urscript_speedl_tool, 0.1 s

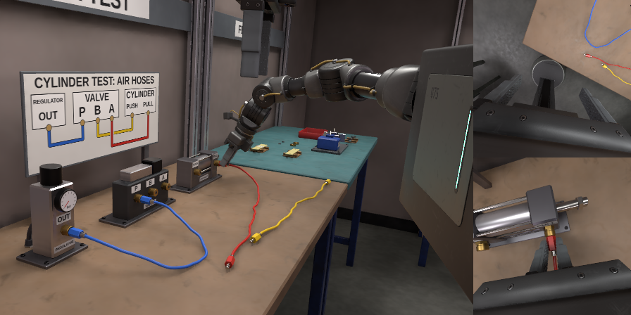R -19 334 1362, -44 88 18, 40 1 92, 16. L 25 6 551, 0 100 0, 16 0 99, 110. Camera 403, 1 23 97, 100 -6 0

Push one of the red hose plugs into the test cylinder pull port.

speedl(in_tool([0.005, 0.006, 0.004, 0.01, -0.03, 0.02]), a=5) # right
rq_move(176) # right
speedl(in_tool([0.000, 0.000, 0.000, 0.00, 0.00, 0.00]), a=5) # left
rq_move(0) # left
